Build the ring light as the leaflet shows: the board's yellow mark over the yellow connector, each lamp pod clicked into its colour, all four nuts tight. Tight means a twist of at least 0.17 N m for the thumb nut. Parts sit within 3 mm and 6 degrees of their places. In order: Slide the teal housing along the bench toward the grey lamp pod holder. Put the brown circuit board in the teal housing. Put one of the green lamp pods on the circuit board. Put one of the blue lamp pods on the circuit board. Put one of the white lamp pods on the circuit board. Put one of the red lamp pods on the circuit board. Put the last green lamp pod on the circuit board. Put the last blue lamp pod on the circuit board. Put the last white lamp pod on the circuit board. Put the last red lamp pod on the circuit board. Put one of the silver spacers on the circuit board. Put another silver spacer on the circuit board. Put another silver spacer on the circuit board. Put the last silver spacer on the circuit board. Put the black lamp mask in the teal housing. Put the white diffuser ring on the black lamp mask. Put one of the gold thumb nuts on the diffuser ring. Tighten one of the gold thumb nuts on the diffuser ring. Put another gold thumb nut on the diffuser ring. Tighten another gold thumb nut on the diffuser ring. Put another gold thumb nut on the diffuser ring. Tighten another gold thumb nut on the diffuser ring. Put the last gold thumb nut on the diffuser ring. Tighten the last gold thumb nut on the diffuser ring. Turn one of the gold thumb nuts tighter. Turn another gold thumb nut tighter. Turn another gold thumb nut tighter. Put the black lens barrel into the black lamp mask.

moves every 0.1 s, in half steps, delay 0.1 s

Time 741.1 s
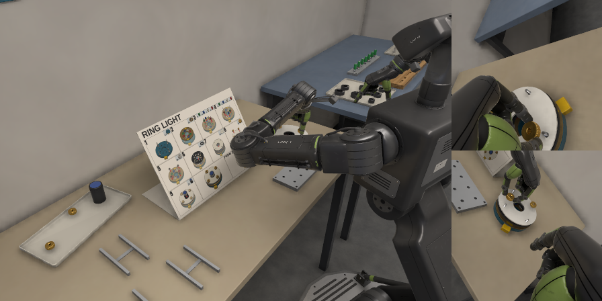C534 R636644543499600499402499521072t515488623i515605624m507544575r490540567l479539559e733617532 L573670538501600500484500401011t515472624i515438625m507456565r490458558l479459552e516641461

L499510497m500500502
hold
L499498497
hold
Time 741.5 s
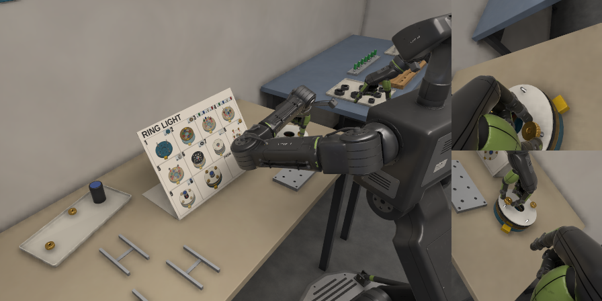C534 R636644542499600499402499521072t515488623i515605624m507544575r490540567l479539559e733617532 L574673538501600500484500401011t515472624i515437626m507456567r490459560l478460554e516643460

hold
hold
hold
L498498496
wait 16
L501498498
L501500498502500501500
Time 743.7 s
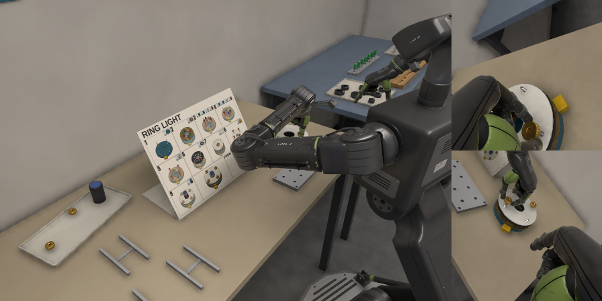C534 R636644542499600499402499521072t515488623i515605624m507544575r490540567l479539559e733617532 L573673538501600500484500401011t515472624i515437626m507456567r490459560l478460554e516643460

L501502498503500499500
L503502499503500499500
L503502499
L503502499
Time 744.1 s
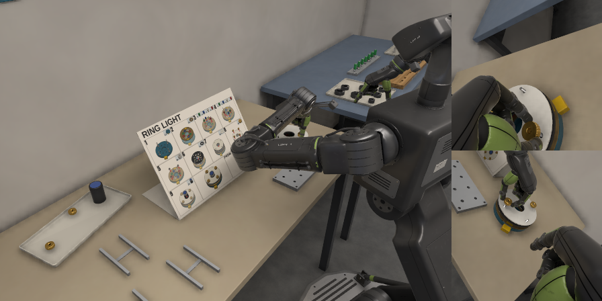C534 R636644542499600499402499521072t515488623i515605624m507544575r490540567l479539559e733617532 L574674538501600502484502401011t515472624i515437626m507456567r490459560l478460554e516644460

L501502498
L499502497
L499502497
L499502497
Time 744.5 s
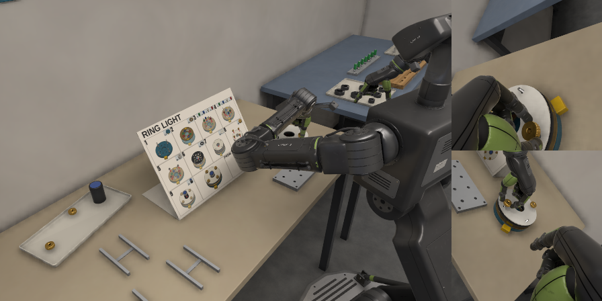C534 R636644543499600499402499521072t515488623i515605624m507544575r490540567l479539559e733617532 L574675538501600502484502401011t515472624i515437626m507456567r490459560l478460554e517644460

L498502499
L498502499
L499502497
L499498497
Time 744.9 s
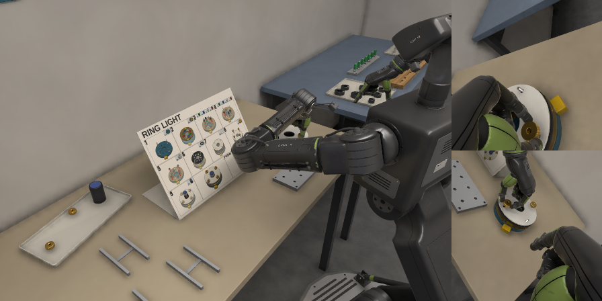C534 R636644542499600499402499521072t515488623i515605624m507544575r490540567l479539559e733617532 L574676538501600502484502401011t515472624i515437625m507456567r490459560l478460554e517645460

hold
hold
hold
hold
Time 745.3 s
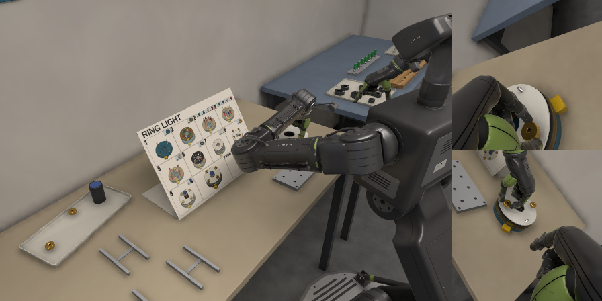C534 R636644543499600499402499521072t515488623i515605624m507544575r490540567l479539559e733617532 L574676538501600502484502401011t515472624i515437625m507456567r490459560l478460554e517645460

hold
hold
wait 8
L499500497
L501502498
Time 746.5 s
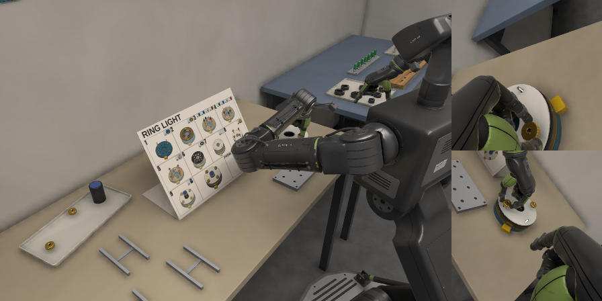C534 R636644542499600499402499521072t515488623i515605624m507544575r490540567l479539559e733617532 L574676538501600502484502401011t515472624i515437625m507456567r490459560l478460554e517645460

L501504498503500499500
L501506498
L501506498
L503506499
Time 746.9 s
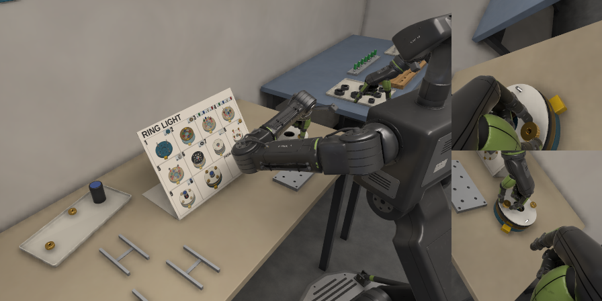C534 R636644542499600499402499521072t515488623i515605624m507544575r490540567l479539559e733617532 L574677538501600503484503401011t515473624i515438625m507456567r490459560l478460554e517646459

L502504501503500499500t501494499r500500501l501500501
L499498497500500500500t502494499
L499496497500500500500
hold
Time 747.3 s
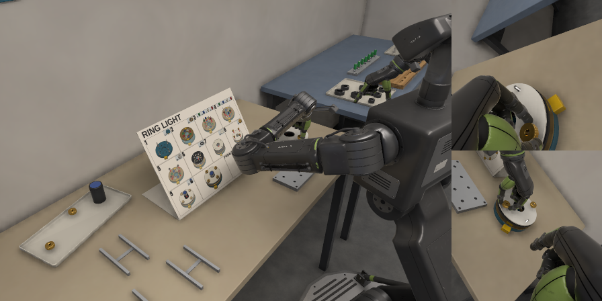C534 R636644542499600499402499521072t515488623i515605624m507544575r490540567l479539559e733617532 L575678538501600503484503401010t515472624i515438625m507456567r490459561l479460555e517646459

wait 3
Lt501494499r500500499l500500499
Lt501493498
Lt501492498i501504499m499500499
Lt501491498i501505499r500499499l500499499
Lm500500498r500499498
Ll500499499
Lt501492498
Lm500499499r500500499l500500499
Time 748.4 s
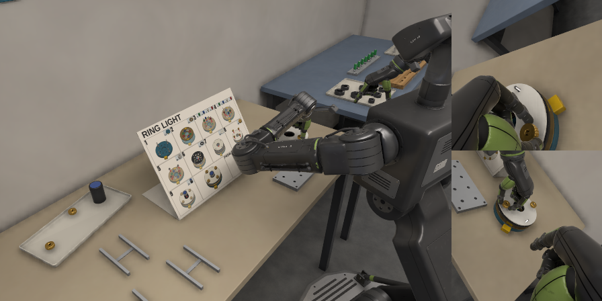C534 R636644542499600499402499521072t515488623i515605624m507544575r490540567l479539559e733617532 L575678538501600503484503401010t516472624i516439625m507455565r490458558l478459552e517646459

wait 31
Li500504499
Lt501496499i500502499
Lt500501500i500499500
Lt500502500i500498500
Lt500504500i500496500
Lt500504500i500495500
hold
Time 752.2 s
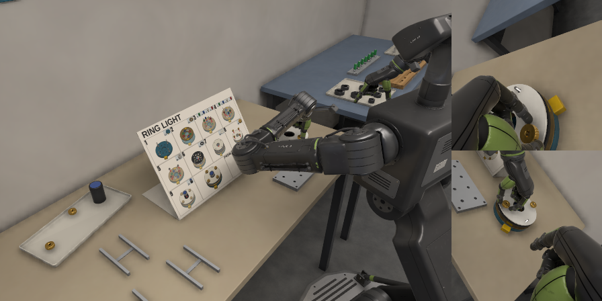C534 R636644543499600499402499521072t515488623i515605624m507544575r490540567l479539559e733617532 L575678539501600503484503401016t516476624i516436625m507455565r490458558l478459552e517646459

Lt500499500i500496500m500501503r500500502l501501502
Lm500501506r500500504l501501504
Lm500501507r500501503l500501504
L498498496i499499500m500500506r500500502l500500503
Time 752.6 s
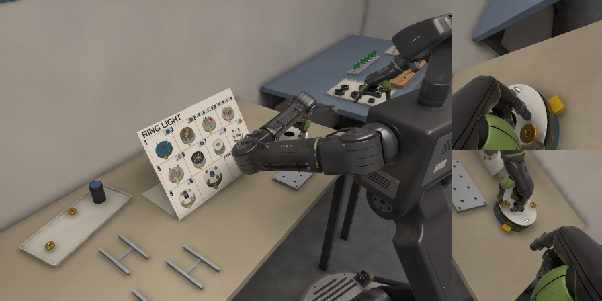C534 R636644542499600499402499521072t515488623i515605624m507544575r490540567l479539559e733617532 L575677538501600503484503401018t516476624i516431625m507456569r490458560l479460555e517646459

L496496495m500500502r500500502l500500502
L496494495497500501500m500500502r500500502
L495496497r500500502l500500502
L495498497497500501500r500500502
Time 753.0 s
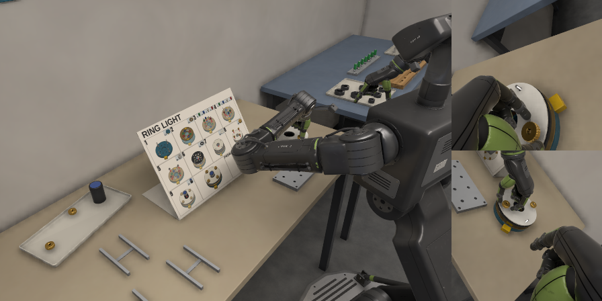C534 R636644542499600499402499521072t515488623i515605624m507544575r490540567l479539559e733617532 L574677538501600502484502401017t516476624i515431625m507457573r490458563l478460558e517646459

hold
Ll501501501
Lr500501502
Lr500501501
Lt499499500r500501501
Lt499495500i500504500
hold
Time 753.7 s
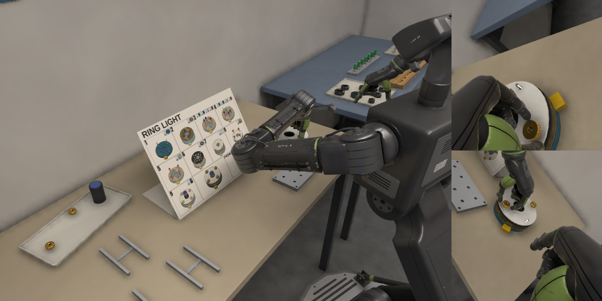C534 R636644542499600499402499521072t515488623i515605624m507544575r490540567l479539559e733617532 L573677538501600501484501401017t515476624i515431625m507457574r490459566l479461560e517645459

Lt500495500i500505500
Lt500501500i500505500
Lt500501500i500505500
Lt501496499i501503499
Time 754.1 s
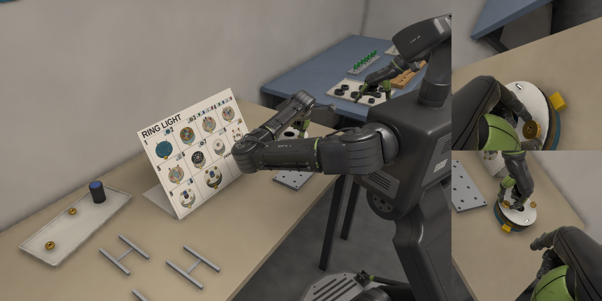C534 R636644543499600499402499521072t515488623i515605624m507544575r490540567l479539559e733617532 L573677538501600501484501401012t515473624i515436626m507457574r490460566l479461560e517645459

Lt501491498i501506498m500500497r500500497l500500498
Lt501493498i501505498
Lt501493499i501506499m500500497r500500497l501500497
Lm500500497r500500497
Lt500494499m500500497l500500498
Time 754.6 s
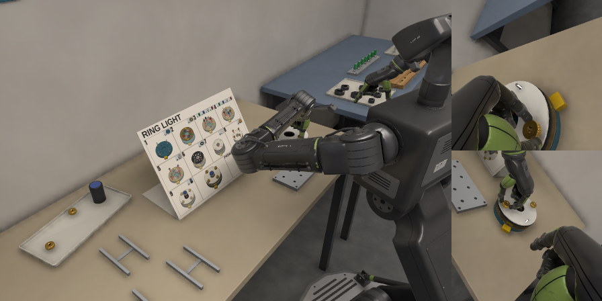C534 R636644542499600499402499521072t515488623i515605624m507544575r490540567l479539559e733617532 L573677538501600501484501401010t515471624i516436625m507456571r490460563l479461557e517645459

Lm500500497r500500497l500500498
hold
Lm500499498r500499498l500499498
hold
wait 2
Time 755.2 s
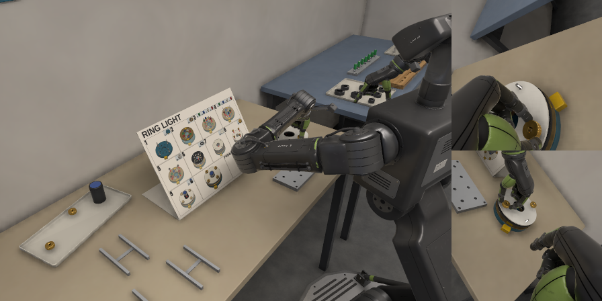C534 R636644542499600499402499521072t515488623i515605624m507544575r490540567l479539559e733617532 L573677538501600501484501401011t515471624i516436626m507455566r490459559l479460554e517645459

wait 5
Lm500500501r500500501l500500501
Lt500502500i500498500m500500502r500500502
Lt500505500i500495500m500500503r500500503l500500502
Lm500500503l500501502
Lt501503500i499497500r500500502l501501502
Lm500500502r500501502l501500502
Lt502500500
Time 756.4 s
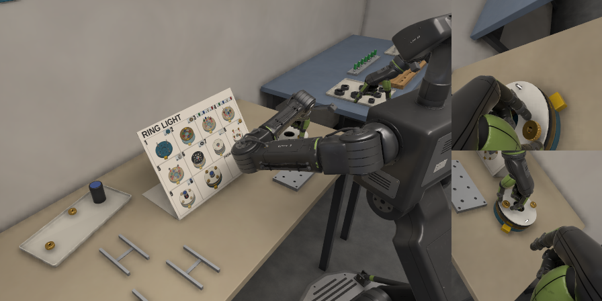C534 R636644543499600499402499521072t515488623i515605624m507544575r490540567l479539559e733617532 L573677538501600501484501401018t515476624i515431626m507455570r490459563l479461557e517645459

Lt501497500i500503500m500500502
Lt501492499i501508499r500500501l500500501
Lt500489498i501512498
Lt498490498i501511498r500500501
Lm500500501l500500501
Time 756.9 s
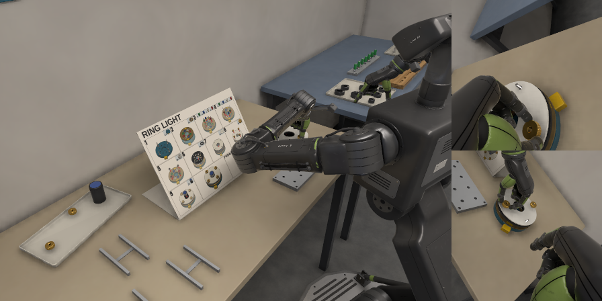C534 R636644543499600499402499521072t515488623i515605624m507544575r490540567l479539559e733617532 L574677538501600501484501401010t516471624i515436626m507455572r490460565l479460558e517645459

Lt497491498i503509498r500500501
Lt496490498i504509497
Lt495489498i505510497
L499498497t495488498i505510497
Lt495487499i504511498
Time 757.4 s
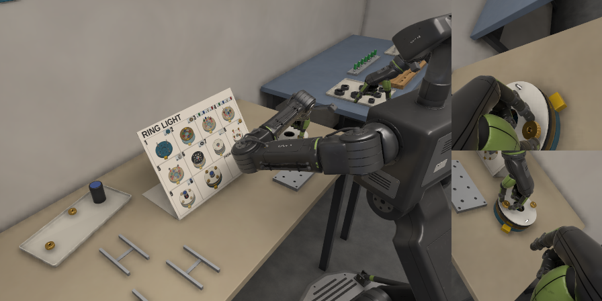C534 R636644542499600499402499521072t515488623i515605624m507544575r490540567l479539559e733617532 L574677538501600501484501401009t511470624i520437625m507455573r490460565l479460559e517645459

Li503511498
Lt498487499i501511498
Lt496496499i504502500
Lt495499499i504499500
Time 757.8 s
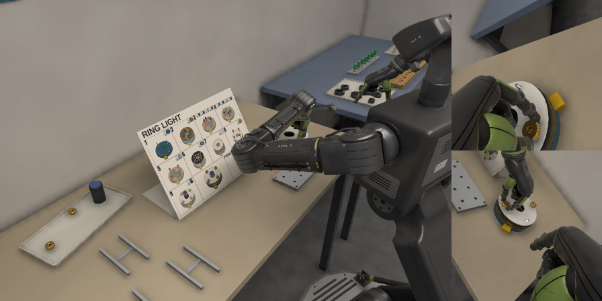C534 R636644542499600499402499521072t515488623i515605624m507544575r490540567l479539559e733617532 L574677538501600501484501401003t503467625i527442626m507455573r490460565l479460559e517645459

Lt495501499i505498500
Lt498503500i502496500
Lt505507500i496493500
Lt512508500i488492500
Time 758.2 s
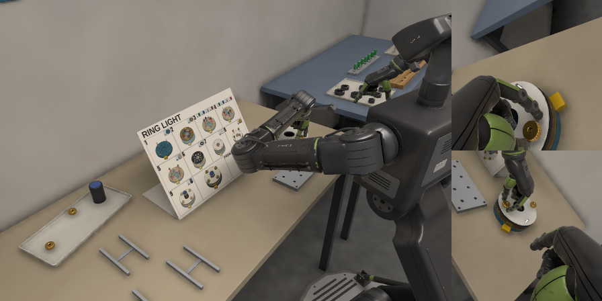C534 R636644543499600499402499521072t515488623i515605624m507544575r490540567l479539559e733617532 L573677538500600501484501401006t499468625i531439626m507455573r490460565l479460559e517645459

Lt516507500i485494500
Lt512502500i489498500
Lt506496499i495504499
Lt502490498i500510498
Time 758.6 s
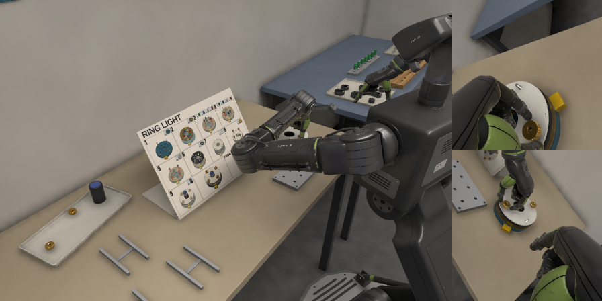C534 R636644542499600499402499521072t515488623i515605624m507544575r490540567l479539559e733617532 L574677538501600501484501401016t515475625i516432626m507455573r490460565l479460559e517645459

Lt501489498i501511498
Lt498491498i501509498
Lt497491498i502509498
Lt496491498i503509498
Lt496490498i505510498
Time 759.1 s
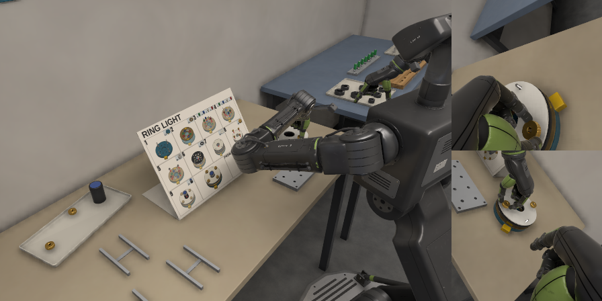C534 R636644542499600499402499521072t515488623i515605624m507544575r490540567l479539559e733617532 L574677538501600501484501401010t515471624i516436626m507455573r490460565l479460559e517645459

Lt495489498i505510497
Lt496488498i505511497
Lt496487499i503511498
Lt498487499i502511498
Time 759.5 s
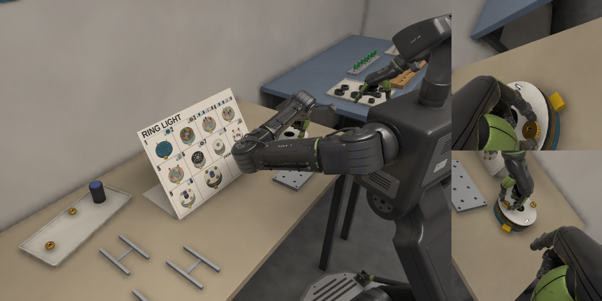C534 R636644542499600499402499521072t515488623i515605624m507544575r490540567l479539559e733617532 L574677538501600501484501401008t508469624i523439625m507455573r490460565l479460559e517645459

Li500510498
Lt496498499i504500500
Lt495500499i505497500
Lt496502500i504496500
